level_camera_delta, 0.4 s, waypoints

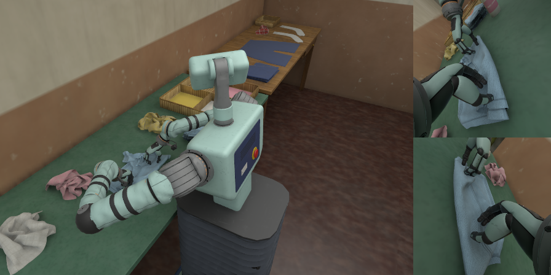R -243 990 1111, 0 100 0, -97 0 -26, 25, tips 13 20 104, 17 58 105, 4 58 105. L -337 990 947, 0 100 0, -30 0 -95, 25, tips 13 -21 104, 18 -58 105, 4 -58 105. Base. Camera 1016, 1 60 80, 100 -2 0

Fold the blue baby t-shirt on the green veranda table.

R500506500500500500499t500500500i500500500m500500500 L501507500500500500501t500500500i500500500 B500500500
